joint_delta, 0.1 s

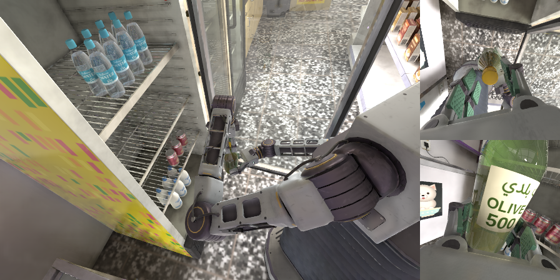R joints 20 -6 -46 54 114 -42 68, 493 274 837, 13 99 -8, 99 -13 0, 70. L joints 30 48 -32 116 59 -109 -67, 491 262 1009, 0 -1 -100, 94 -34 1, 54. Torso joints 456. Camera -35 524 1731, 62 -21 -75, -46 -88 -14

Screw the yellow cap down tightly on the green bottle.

R500501499502500501501488 L480478527502476481703500
